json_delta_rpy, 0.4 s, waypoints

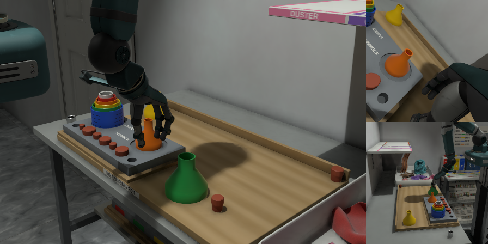R 409 72 123, 0 -1 -100, 99 17 0, 39, tips 15 20 124, 21 74 125, 4 74 125. Base. Camera -62 -587 477, 61 71 -37, 76 -65 1

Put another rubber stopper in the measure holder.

{"arm": {"position": {"x": 24.2, "y": -159.9, "z": 9.0}, "rotation": {"roll": 0.5, "pitch": 0.3, "yaw": -25.3}, "thumb": {"thumb_x": -0.2, "thumb_y": 0.1, "thumb_z": 0.0}, "index": {"index_x": 0.0, "index_y": -0.1, "index_z": 0.0}, "middle": {"middle_x": 0.0, "middle_y": -0.2, "middle_z": 0.0}}, "base": {"forward": 0.2, "left": 0.0, "turn_left": 0.0}}
